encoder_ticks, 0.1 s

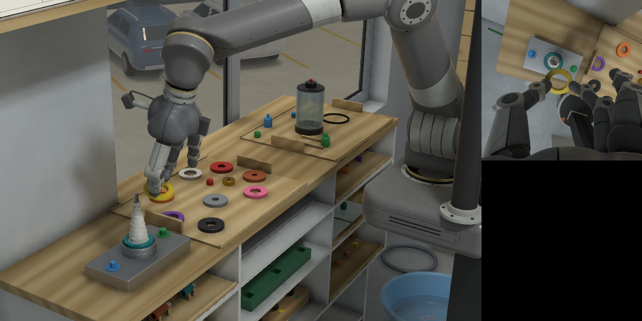R joints -93 30 -45 85 -11 75 99, 412 507 188, 26 0 -96, 32 -94 9, 31, tips 0 -31 176, 30 95 176, 0 23 178, -30 97 176. Torso joints 664. Base. Camera -487 1555 812, 52 -76 -39, -82 -57 1
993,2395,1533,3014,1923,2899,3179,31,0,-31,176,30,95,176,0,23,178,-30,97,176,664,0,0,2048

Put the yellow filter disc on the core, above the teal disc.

1027,2426,1547,2963,1936,2917,3153,17,0,-21,173,30,95,176,0,8,173,-30,97,176,664,0,0,2048
